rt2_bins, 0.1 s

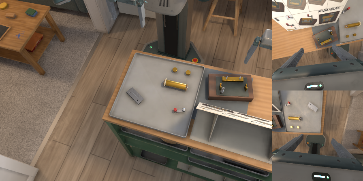R 441 12 1186, 0 0 -100, 0 -100 0, 128. L 412 594 1096, 2 -9 -100, 6 -99 9, 128. Camera 1069 470 1955, -37 -31 -87, -43 89 -14

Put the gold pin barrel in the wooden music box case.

0 128 128 128 128 128 128 0 124 128 123 125 129 127 0
